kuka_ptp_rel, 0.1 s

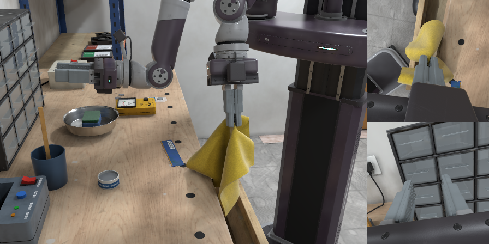R joints 5 46 56 57 36 -78 168, 621 -371 1080, 76 -65 9, -65 -76 0, 43. L joints -31 37 25 81 -34 37 103, 494 14 1021, 24 25 -94, 71 -71 -1, 4. Torso joints 834. Camera 1122 378 1343, -72 -56 -41, -62 79 0

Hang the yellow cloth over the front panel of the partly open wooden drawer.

L: PTP_REL {A1 0.06, A2 1.74, A3 1.41, A4 -1.06, A5 -1.98, A6 -1.69, A7 2.29}
L: GRIP(0.0)
